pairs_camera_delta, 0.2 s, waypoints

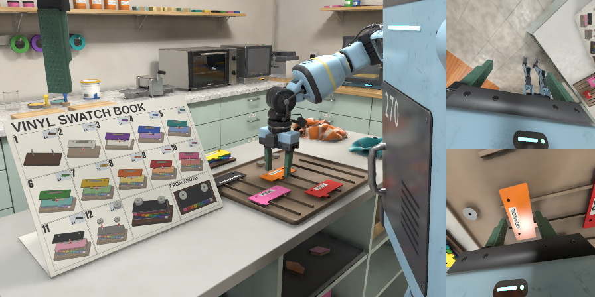R 161 62 1139, 0 95 30, 71 21 -67, 58. L -166 -46 307, 0 95 31, 19 -30 93, 110. Base. Camera 434, 0 -95 -30

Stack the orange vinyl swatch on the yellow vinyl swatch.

R: position x=+0 y=+5 z=+2 rotation rx=+0.0 ry=-0.5 rz=-0.1 | L: position x=+0 y=+0 z=+0 | base forward=+0 left=+0 turn_left=+0.0
